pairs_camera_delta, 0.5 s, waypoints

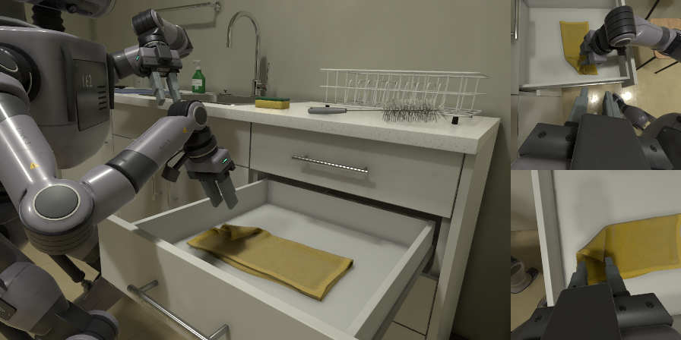R -70 68 759, 29 82 48, 83 4 -56, 33. L -203 -168 796, 31 92 -23, -80 12 -59, 28. Camera 998, 5 -96 -26

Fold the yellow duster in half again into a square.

R: position x=+4 y=-7 z=-2 rotation rx=-0.7 ry=+0.5 rz=+0.2 | L: position x=+0 y=+0 z=+0
